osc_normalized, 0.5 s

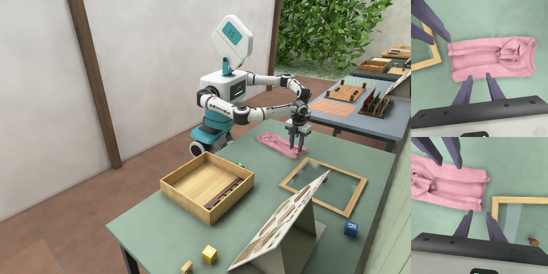R 583 -101 75, 3 12 -99, 97 -24 0, 40. L 520 49 83, -4 -13 -99, -97 24 1, 40. Base. Camera 860 -1332 801, -52 70 -48, 81 58 -3

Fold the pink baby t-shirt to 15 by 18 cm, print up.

[-0.003, 0.093, -0.065, 0.014, -0.009, -0.002, 0.38, 0.424, -0.099, -0.089, -0.020, 0.011, 0.010, 0.38, 0.000, 0.000, 0.000]
